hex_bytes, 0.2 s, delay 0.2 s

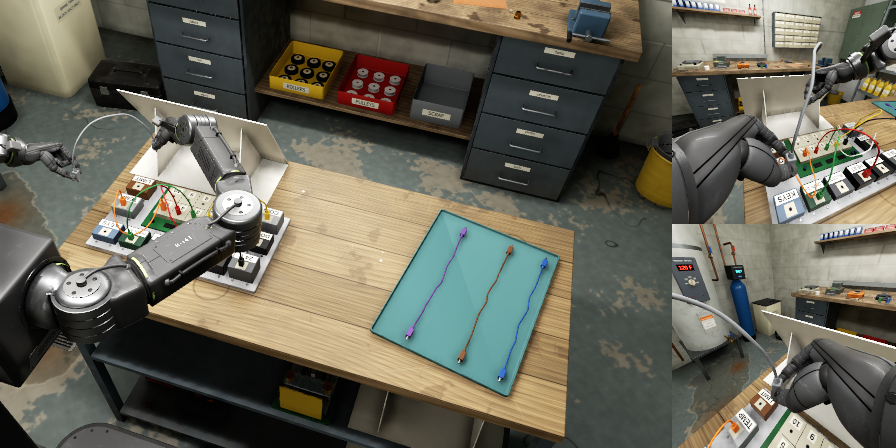R -397 972 1127, -67 74 -3, -5 0 100, 1, tips 12 30 104, 14 49 105, 6 38 53, -8 36 47, -19 35 43. L -564 973 1014, 64 74 -21, -30 -1 -95, 1, tips 12 -30 104, 13 -49 106, 6 -38 53, -8 -36 47, -18 -35 43. Base. Camera 1214, 3 74 67, 100 -5 0

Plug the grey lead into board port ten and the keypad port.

7D1813823800800800FEB8008008008008008008008008008008008008008008007DC7FE834800800800FFF800800800800800800800800800800800800800800800800800800
